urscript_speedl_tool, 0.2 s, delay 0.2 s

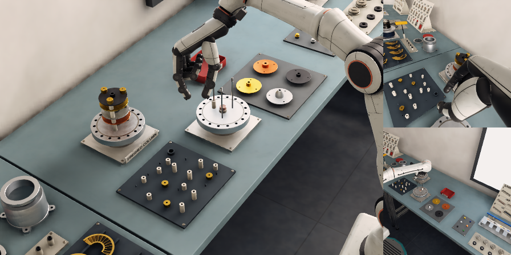R -37 910 1190, 0 91 -43, -100 1 2, 12, tips 21 42 177, 22 90 178, 9 62 106, -14 57 94, -30 55 84. Base. Camera 1079, -3 66 75, 100 5 0

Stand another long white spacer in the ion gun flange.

speedl(in_tool([0.117, 0.064, 0.195, -0.17, -0.01, 0.43]), a=5)
rq_move(233)
set_thumb([0.000, 0.000, 0.000])
set_index([0.000, 0.000, 0.000])
set_middle([0.000, 0.000, 0.000])
set_ring([0.000, 0.000, 0.000])
set_little([0.000, 0.000, 0.000])
set_base([0.000, 0.000, 0.00])
